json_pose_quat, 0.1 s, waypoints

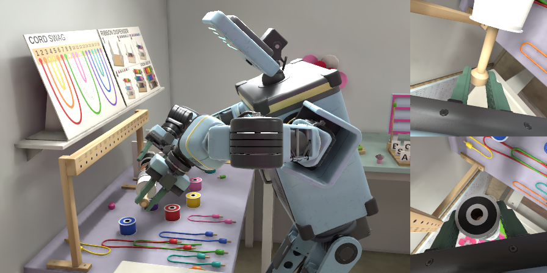R 479 -18 236, 52 64 -57, -73 -2 -68, 57. L 477 238 224, 67 5 -74, -74 -4 -67, 24. Base. Camera 389 1195 685, -7 -96 -29, -100 8 -2
{"right": {"position": [0.479, -0.018, 0.236], "rotation": [0.464, -0.712, 0.526, -0.021], "gripper": 0.057}, "left": {"position": [0.477, 0.238, 0.224], "rotation": [0.264, -0.679, 0.641, -0.242], "gripper": 0.024}, "base": [0.000, 0.000, 0.000]}

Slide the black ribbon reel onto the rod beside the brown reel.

{"right": {"position": [0.479, 0.008, 0.235], "rotation": [0.474, -0.712, 0.518, -0.010], "gripper": 0.047}, "left": {"position": [0.477, 0.238, 0.225], "rotation": [0.263, -0.679, 0.641, -0.243], "gripper": 0.000}, "base": [0.000, 0.001, 0.000]}
